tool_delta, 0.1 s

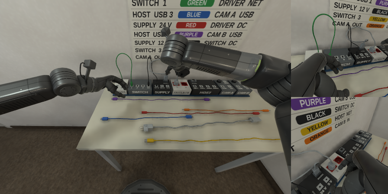R 143 265 456, -19 84 51, 94 1 34, 28, tips 15 17 124, 15 76 125, 6 44 74, -10 40 66, -21 39 59. L -105 312 358, 71 71 0, -1 0 -100, 46, tips 15 -16 125, 24 -77 125, 6 -77 125, -10 -40 66, -21 -39 60. Base. Head 0 35. Camera 466, 0 70 71, 100 0 0

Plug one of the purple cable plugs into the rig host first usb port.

R470488479511500482501t500500500i500500500m500500501r500500500l500500500 L500500500t500501500i500501500l500500500 B500500500
